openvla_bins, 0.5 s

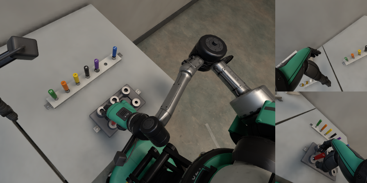R -84 107 568, -22 36 91, -72 -68 10, 38, tips 14 21 124, 24 73 125, 6 74 125, -10 41 62, -22 40 56. L -289 8 316, -20 38 90, 73 67 -12, 96, tips 15 12 123, 21 -106 124, 4 -106 125, -13 -107 122, -28 -104 102. Camera 664, 20 -38 -90

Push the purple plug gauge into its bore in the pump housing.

129 125 122 128 128 128 102 128 128 128 128 128 128 128 128 128 128 128 131 129 127 131 128 128 128 128 128 128 255 128 128 128 128 128 128 128 128 128 128 128 128 128 128 128
